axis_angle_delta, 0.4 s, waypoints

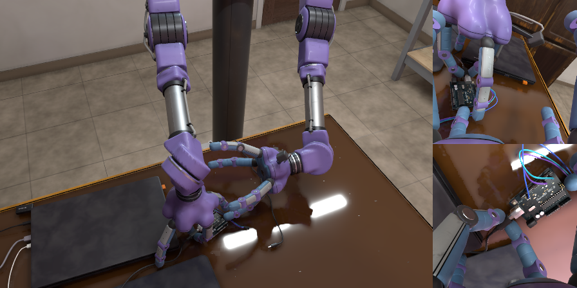R 759 -275 20, 1 3 -100, 84 54 2, 5, tips 0 -13 178, 116 0 177, 0 12 178, -116 0 177. L 682 -182 111, 8 -99 -8, -37 -10 92, 195, tips 0 110 179, 110 0 179, -1 -108 179, -110 0 179. Camera 1271 -327 904, -67 14 -73, 20 98 1

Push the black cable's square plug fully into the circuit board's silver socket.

right position: 0.0 0.3 -0.1; rotation: 0.97 0.02 0.24 0.2; gripper: 0.0; thumb: 0.0 2.6 -1.8; index: 0.1 0.0 0.0; middle: -0.1 -3.7 -3.0
left position: -0.5 -0.2 0.1; rotation: -0.66 -0.24 -0.71 0.9; thumb: 0.0 0.0 0.0; index: 0.0 0.0 0.0; middle: 0.1 -0.3 0.0; ring: 0.0 0.0 0.0
